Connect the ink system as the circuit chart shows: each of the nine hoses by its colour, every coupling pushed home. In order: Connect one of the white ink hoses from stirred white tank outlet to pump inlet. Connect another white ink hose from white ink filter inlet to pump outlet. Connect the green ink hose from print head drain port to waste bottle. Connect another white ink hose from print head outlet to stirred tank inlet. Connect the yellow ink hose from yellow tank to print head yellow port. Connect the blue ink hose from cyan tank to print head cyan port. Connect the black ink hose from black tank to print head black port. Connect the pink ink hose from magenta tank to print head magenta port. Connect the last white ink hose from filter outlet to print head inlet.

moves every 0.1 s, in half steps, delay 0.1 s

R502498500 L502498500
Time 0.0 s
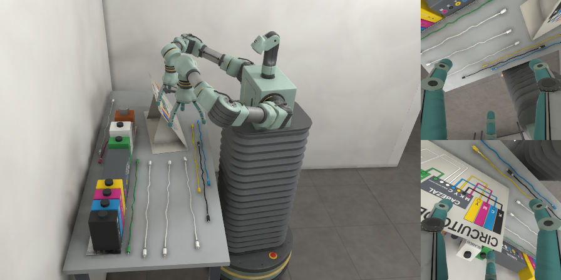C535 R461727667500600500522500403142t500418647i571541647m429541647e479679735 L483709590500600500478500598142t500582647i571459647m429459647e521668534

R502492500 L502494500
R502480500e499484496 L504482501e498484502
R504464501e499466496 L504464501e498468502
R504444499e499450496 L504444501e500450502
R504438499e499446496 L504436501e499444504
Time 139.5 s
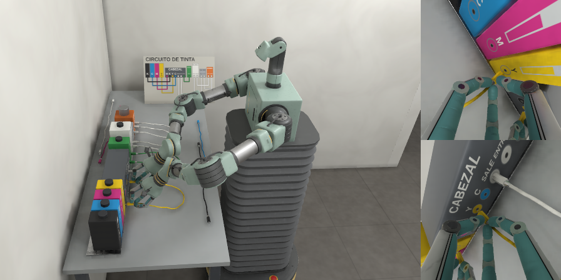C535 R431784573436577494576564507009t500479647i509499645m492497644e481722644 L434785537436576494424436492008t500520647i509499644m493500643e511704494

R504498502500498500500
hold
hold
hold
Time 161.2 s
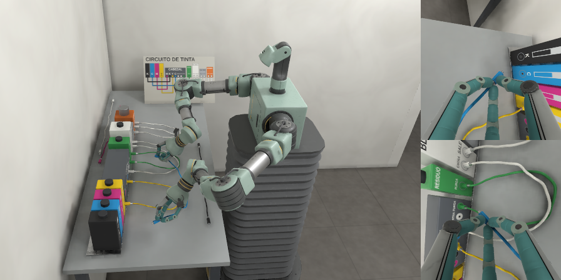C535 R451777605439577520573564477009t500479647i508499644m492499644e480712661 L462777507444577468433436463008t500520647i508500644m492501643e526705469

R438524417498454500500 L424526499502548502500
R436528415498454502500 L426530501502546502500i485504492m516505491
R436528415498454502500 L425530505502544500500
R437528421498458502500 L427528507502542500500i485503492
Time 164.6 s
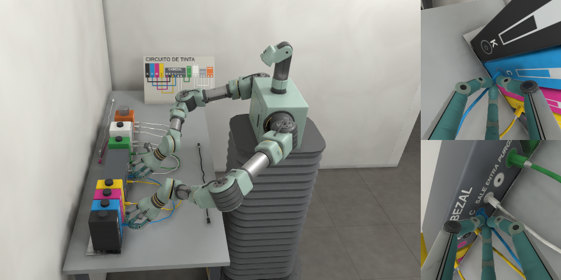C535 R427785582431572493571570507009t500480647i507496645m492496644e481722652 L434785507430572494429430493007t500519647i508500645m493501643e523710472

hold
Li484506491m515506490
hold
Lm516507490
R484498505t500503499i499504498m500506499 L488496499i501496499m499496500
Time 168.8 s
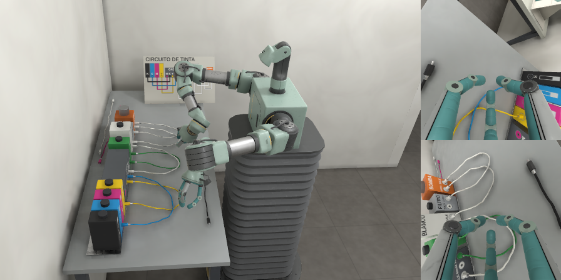C535 R480769639467577555539564434024t500480647i517510647m483510647e479686662 L491769524478577440475436427024t500520647i517490647m482490647e499687501

R570516565500550500500e502504524 L571516545500450498500
R568520563500548500500e504512526 L571520547500450498500
R570524559500548500500e503520536 L571526549500450498500
R566532555500546498500e505532538 L569532547500452498500
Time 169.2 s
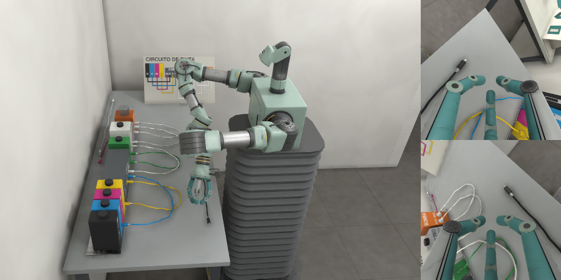C535 R490772649481577561521564426024t500480647i517510647m483510647e479687666 L502772531495577436494436423024t500520647i517490647m482490647e493687514

R551542542500536500500 L552542536500464500500
R532552526500522500500 L532550524500478500500
R515542511 L515544511
R506522502
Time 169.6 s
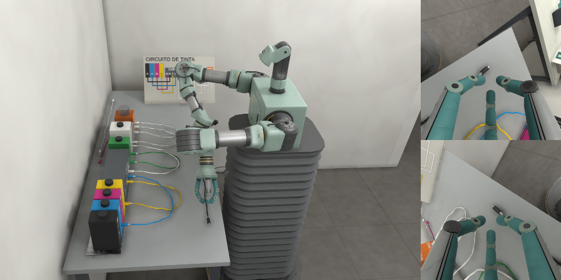C535 R499780656494577564507564423024t500480647i517510647m483510647e480695670 L511780537508576436509435424024t500520647i517490647m482490647e491694521

R502504498
hold
hold
hold
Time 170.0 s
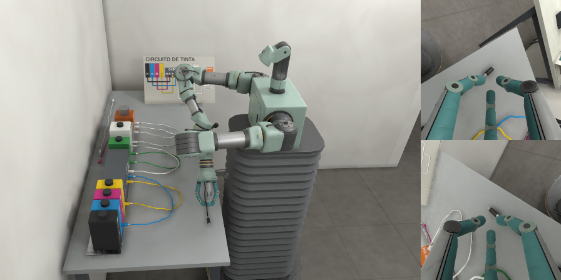C535 R499782656494577564506564423024t500480647i517510647m483510647e480695670 L511782537508577436509436424024t500520647i517490647m482490647e491695521

hold
R500498498 L502498498
L502500498
hold
R502496498 L502498498
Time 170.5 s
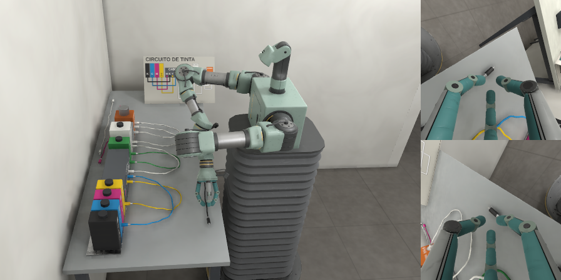C535 R499782656494577564506564423024t500480647i517510647m483510647e480695670 L511782537508577436509436424024t500520647i517490647m482490647e491695521

hold
hold
R501516510 L503516486
R501534520e508542527 L504536474500498500500
R500552526e511562537 L504552468
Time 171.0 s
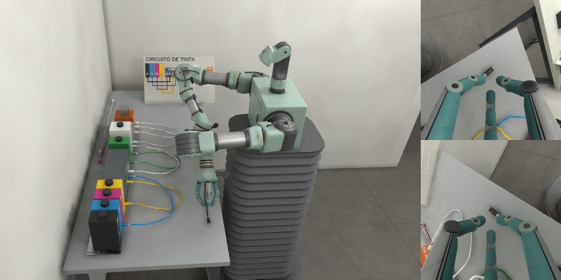C535 R499783656494577564506564423024t500480647i517510647m483510647e480698671 L511783536508577436509436424024t500520647i517490647m482490647e491697519

R500554524500498500500e517574543 L502556470
R501556516e516570533 L503556480
R501548510e513556519 L503550488
R502532504e507534509 L502532496
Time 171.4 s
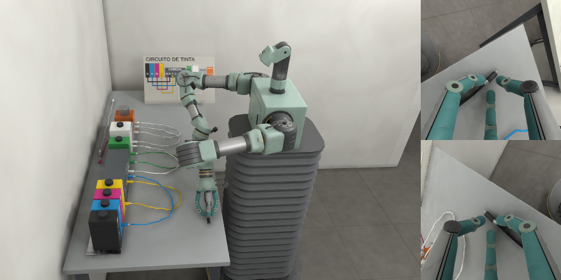C535 R498794660494577564507564424024t500480647i517510647m483510647e482709677 L511794531509576436510436424024t500520647i517490647m482490647e493706515

Re504518502 L502516498
Ri501504502 Li501495501
Ri502506502m499505502 Li501494502m499494502
Ri502507503m499506503 Li502493503m499494503
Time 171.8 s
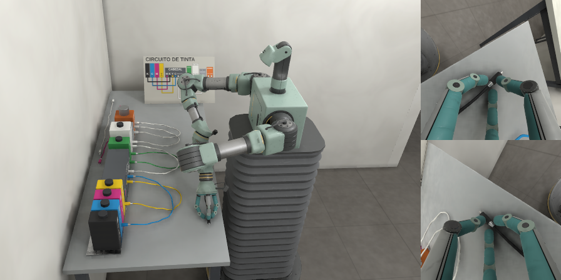C535 R498795660494577564507564423019t500480647i516505645m484505645e483710677 L511796531509577436510436424020t500519647i516495645m484495645e493707515

Ri503508503m498507503 Li488502500m511502500
Ri503509503m498508503 Li482506492m518506492
Ri503510503m498509503 Lm516505492
Ri503511504m497510503 Li492501496m508501496
Ri504512504m497511503 Li491500496m508500497
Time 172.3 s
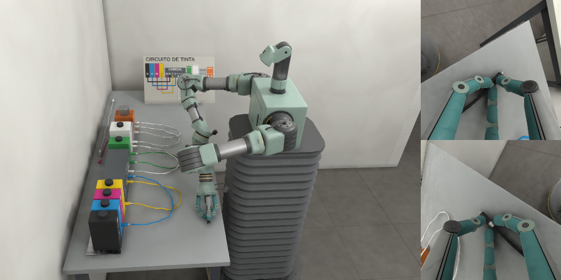C535 R498795660494577564507564424019t500480647i516505645m484505645e483710677 L511796531509577436510436424009t500520647i509499643m491499643e493708515

Ri504512504m497512504 Lm509500496
R502506502i504513504m497513504 Li490501496m510501496
Ri504514504m496514504
Ri505514504
Ri505515504m496515504
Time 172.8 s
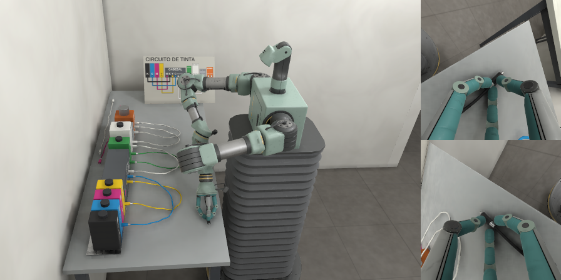C535 R498795660494577564507564424020t500480647i516507646m484507646e483710677 L511796531509577436510436424009t500520647i509499644m491499643e493708515

Ri505516504m495516504
Rm495517504
Ri505517504
Rm494518504
Ri493500501m506501501
Ri483492492m517492491
hold
Ri490495494m511495494
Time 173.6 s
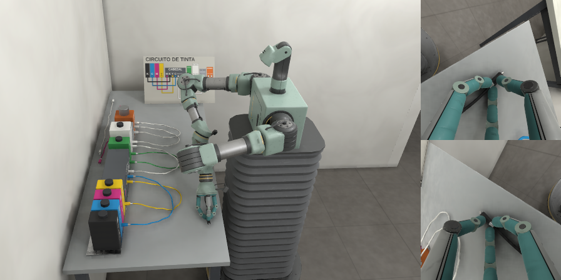C535 R498796660494577564507564424009t500480647i509502643m491502643e483711677 L511796531509576436510436424009t500520647i509499644m491499643e493708515

Ri492500497m510499496
Ri491500497m510499496
Rm511498496
hold
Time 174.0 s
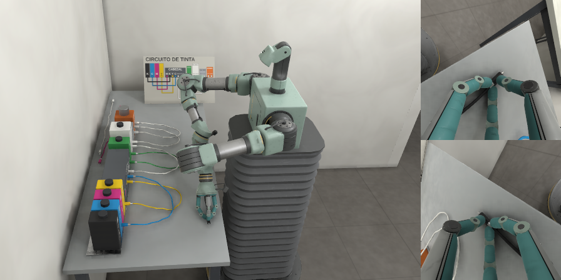C535 R498796660494577564507564423010t500479647i509502644m492502644e483711677 L511796531509576436510436424009t500520647i509499644m491499643e493708515

hold
hold
R502478496 L500478500500502500500
R497456488500496500500 L494454498500506500500e499464492
R478436466500482500500i490499495m511497494 L477436482500518500500i489502495m511502495e504448472
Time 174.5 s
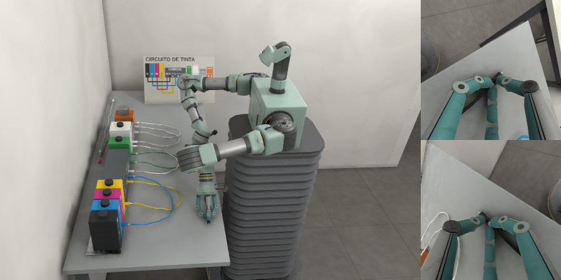C535 R498793660494577564507564423009t500480647i509502644m492502644e482708676 L510794531508576436509436424009t500520647i509499644m491498644e493705515

R460432445500468500500i488497494m512496493 L459434461500530500500i487503494m512503494
R445436428502458500500i487496494m513495493 L446438444500542500500i486503493m513503493
R439444422502454500500i486495493m514495493e486462447 L438444436500546502500i485504493m514504493
R435452419500452500500m514495492 L436450437500548502500m515504493
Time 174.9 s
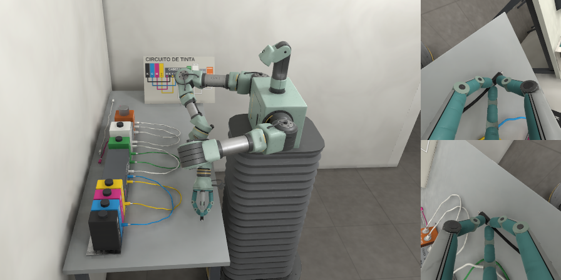C535 R489783649481577561524564427009t500480647i509500644m492500644e479699667 L501783523495577436493436424009t500520647i508499644m491499644e496696505

R435458419500452500500i486496493m515496492 L434456439500548500500
R436464417500452502500 L434462445500550500500
R438472415500452502500 L433472447500550500500
R438482411500452502500 L435482449500550502500
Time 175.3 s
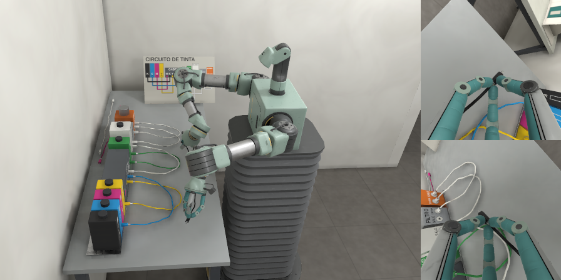C535 R477777635464577553543564437009t500480647i509499644m492499644e478696660 L489777514477577441471437428009t500520647i508500645m491500644e505694489

R438488408500452500500 L435490449498550502500
R436494405500450500500e501552480 L433494453498550502500
R437496403500450500500e503562486 L433496455498550502500
R439498404498452502500e505566488 L433496459500550502500
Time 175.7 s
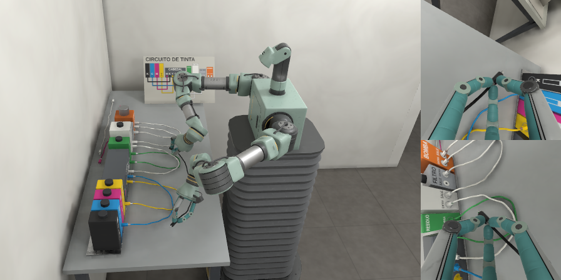C535 R466776618451577541560564452009t500480647i509499644m492499644e478702656 L477776505461577450452436440008t500520647i508500645m492500644e518698475

R439498400498452502500e507570482 L434498463500550502500
R439500398498452502500e509570481 L434500467500550502500
R439500396500450502500 L432500471500552500500
R439506394500450502500 L432508473500552500500
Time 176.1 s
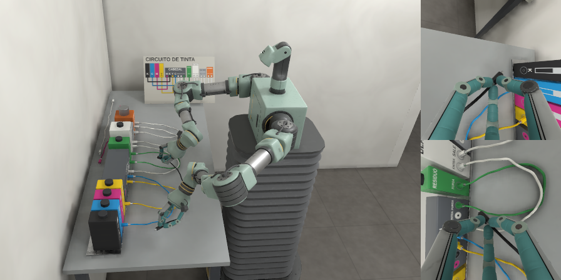C535 R455776600441577526571564470009t500480647i509499644m492499644e479712651 L465776499448577463437436456008t500520647i508500645m492500644e528699467

R441516392498450502500 L432516475502552500500
R440526390498450500500 L431524479502550502500
R440530388498450500500 L431528481502550502500
R440532388498452502500 L431530485502548502500
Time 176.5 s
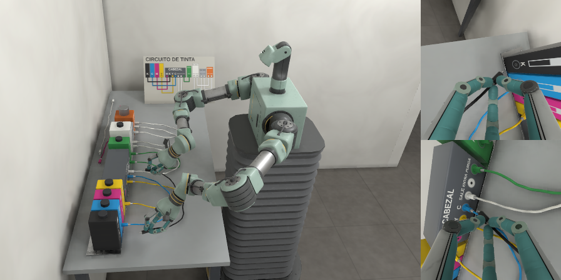C535 R444780580437577509577564492009t500480647i509499644m492499644e481721644 L452780495439577480427436476008t500520647i508500645m492500644e533700464

R443530396498456502500 L433528487502544500500
R445520422498468502500 L436520492502532500500
R451512455 L444510496500520500500
R467504482496492502500 L462502499500508502500
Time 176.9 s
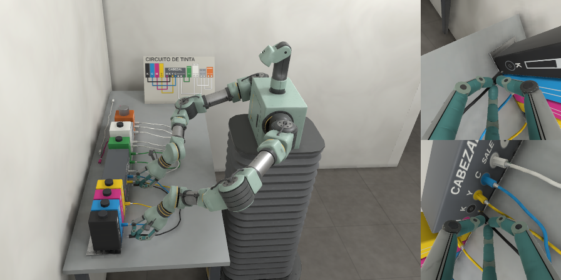C535 R434784565436577496577564507009t500480647i509499644m492499644e483723635 L441785492436577493424436492008t500520647i508500645m492500644e530700466

R484500497
hold
hold
hold
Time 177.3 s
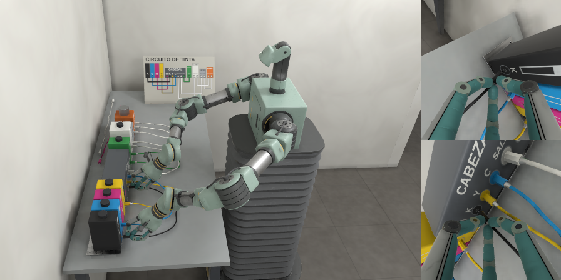C535 R431785564436577494576564507009t500480647i509499644m492499644e483723635 L438785493436576494424436493008t500520647i508500645m492501644e528701467

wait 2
L502496504
R504498504 L504496506
R504496504
hold
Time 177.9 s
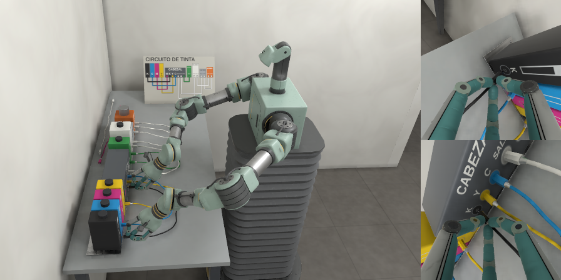C535 R432785564436577494576564507009t500480647i509499644m492499644e483723635 L439785493436576494424436493008t500520647i508500645m492501644e528701467

hold
hold
R498498502 L496498500
R492498501 L488496499
R486498499 L484496499
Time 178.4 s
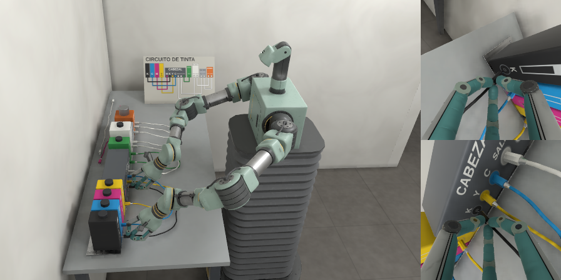C535 R431785564436577494576564507009t500480647i509499644m492499644e483723635 L437785493436576494424436492008t500520647i508500645m492501644e528701468

R484498499 L484494499
L490496499
R492496503
L494496502
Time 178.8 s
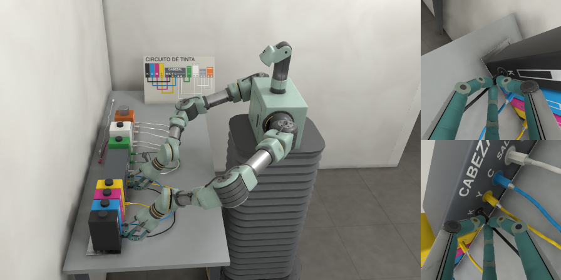C535 R430785563436577494576564507008t500480647i509499644m492499644e483723634 L436785492436577494424436492008t500520647i508500645m492500644e526701469

hold
hold
hold
R490498505499500508500 L490496501499500508500
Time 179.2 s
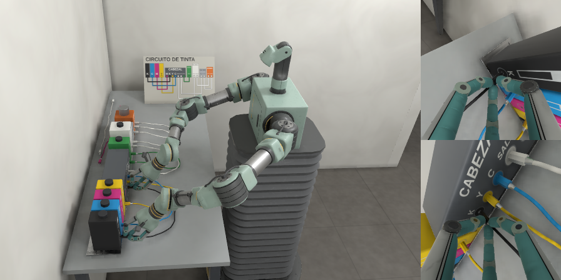C535 R429785563436577494576564507008t500480647i509499644m492499644e483723634 L436785492436577494424436492008t500520647i508500645m492500644e526700469

R483496507499500514500 L484494501499500514500
R477496506499500518500m515496492 L478494500499500518500
R476496506499500516500i485495492m515495491 L476492500497500516500
R476496506499500512500i485493492m515493491 L478494500497500512500
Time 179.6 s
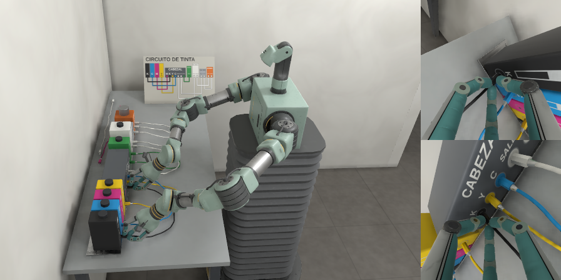C535 R428784563431572493571570507008t500480647i508501645m493501644e484724634 L434784492431572494429430493008t500519647i508498645m492498645e527704468

Ri485493491
R485498507
Ri485492491
hold
R487498507i502504500m498504500 Li503496500m496496500
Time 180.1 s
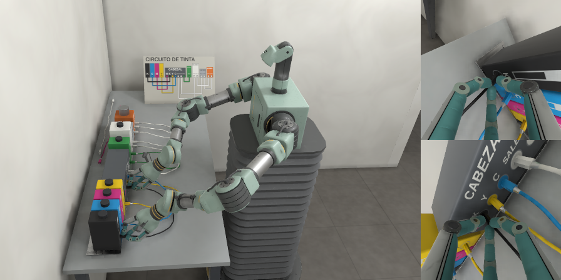C535 R427784563429570492570571507008t500480647i508501645m493501644e484725634 L434784492429570493430429493009t500519647i508497645m492497645e527705468

R499496508i512511502m487511503 L500494502i512491502m488491502
R513492509502502500500i513512502m485513503 L516488503500500500500i513490502m487490502
R533472510502502494500m486511502 L536470506500500494500i513491502m488492502
R550442507501500488500i506505501m495504500 L548442505501500490500i504498501m497498501
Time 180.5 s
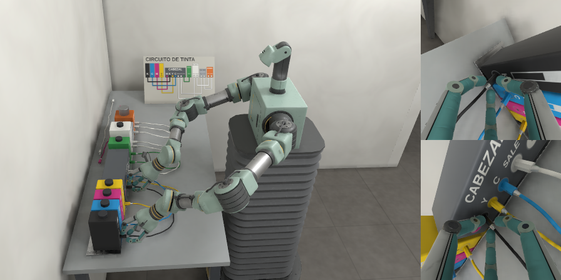C535 R429783564430571494571570507029t500480647i519512646m479513647e483724636 L435782493430571493429430493029t500520647i521487647m479487647e529704467

R552418508501500486500m502498500 L550422507501500486500i498502500m502502500
R546418507501500486500i499499500 L546424507501500486500
R530444504i497497500m504497500 L530448506501500488500
R512474503500500494500
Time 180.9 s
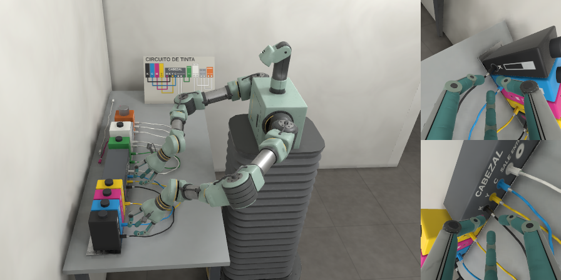C535 R436771565435576493576565508026t500480647i519511647m482511647e481717639 L443771493435576494424435493024t500520647i518490647m482490647e534694464

hold
hold
R502496502
L504494502
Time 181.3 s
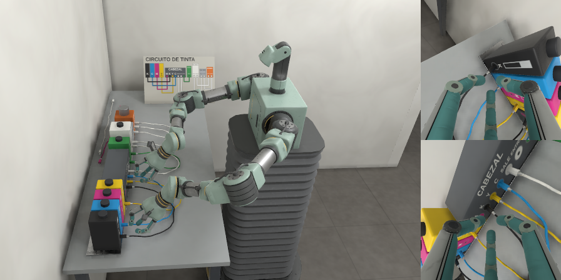C535 R436771565436577493576564508024t500480647i517510647m483510647e481716639 L442771493436577494424436493024t500520647i517490647m482490647e534693464

hold
R504494504
hold
hold
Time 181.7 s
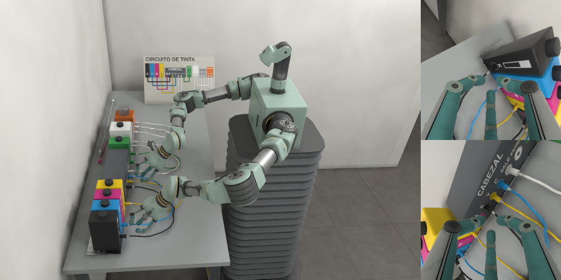C535 R436770565436577493576564508024t500480647i517510647m483510647e481716639 L443771493436577494424436493024t500520647i517490647m482490647e534693464

R504496502
R504496502
hold
hold
B499498502
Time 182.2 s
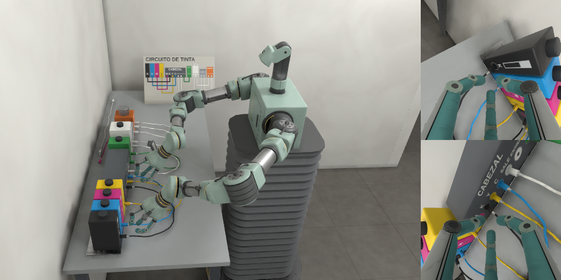C535 R436770565436577493576564508024t500480647i517510647m483510647e481716639 L443771493436577494424436493024t500520647i517490647m482490647e534693464

B498493506
B495485512
B492476518
B490468525
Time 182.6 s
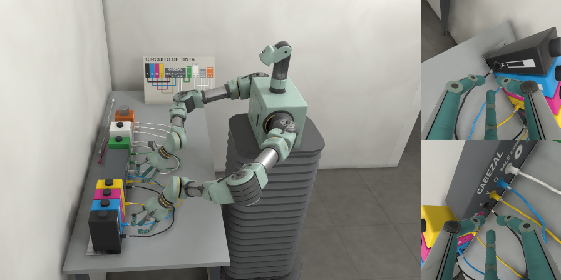C535 R439770566436577491576564511024t500480647i517510647m483510647e481716642 L448772494437577491424436489024t500520647i517490647m482490647e539693468

B488460531
B486453537
B484447541
B483442545
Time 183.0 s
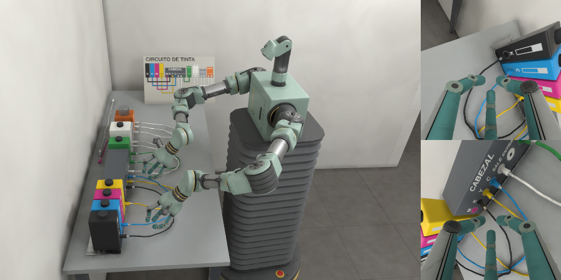C535 R447770572438577484574564519024t500480647i517510647m483510647e480716650 L464771501438577484426436482024t500520647i517490647m482490647e556693483

B482437549
B481434552
B480431554
B479429555
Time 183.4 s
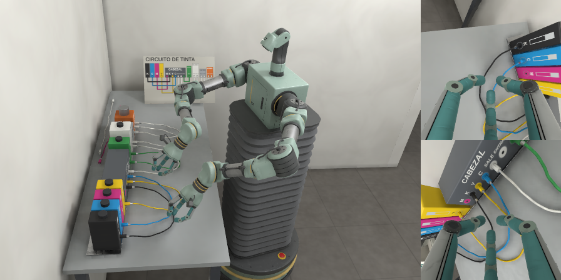C535 R457770580441577475571564530024t500480647i517510647m483510647e478716662 L485771513441577475429436471024t500520647i517490647m482490647e577693508

B479428556
B480429555
B481431554
B481433552
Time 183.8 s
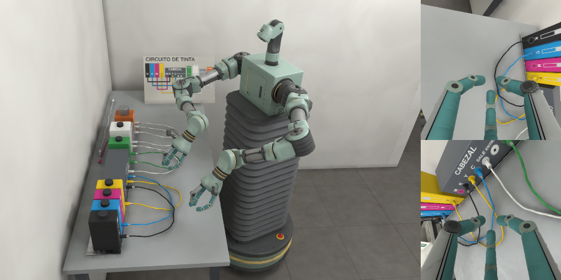C535 R465770589445576467566564539024t500480647i517510647m483510647e474716674 L502771526445577467434436461024t500520647i517490647m482490647e596693538

B481437549
B483441546
B484447541
B486453537
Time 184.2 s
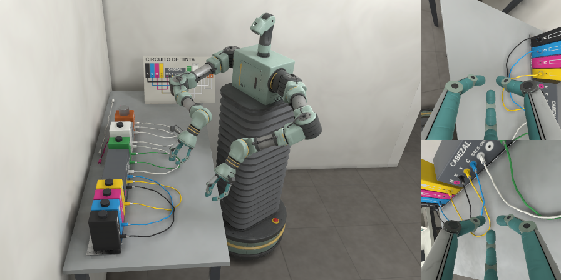C535 R472770598450576460560564548024t500480647i517510647m483510647e469716684 L516771541450577460440436453024t500520647i517490647m482490647e609693566

B488461531
B490468526
B492476519
B495484512
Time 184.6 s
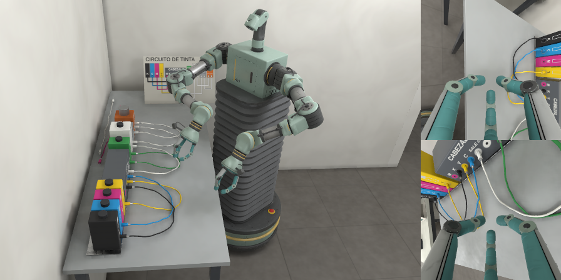C535 R475770604453577456556564552024t500480647i517510647m483510647e466716689 L523771550453577456444436448024t500520647i517490647m482490647e614693582

B498492506
hold
hold
hold
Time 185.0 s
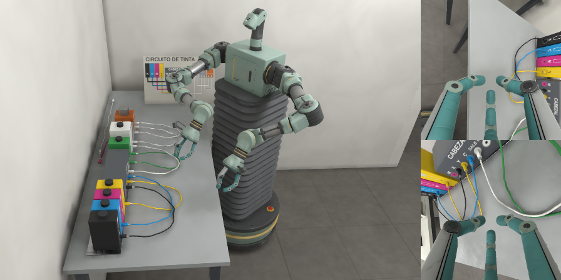C535 R475770604453577456555564553024t500480647i517510647m483510647e465716690 L524771551453577456444436447024t500520647i517490647m482490647e614693584

hold
hold
hold
L499496504
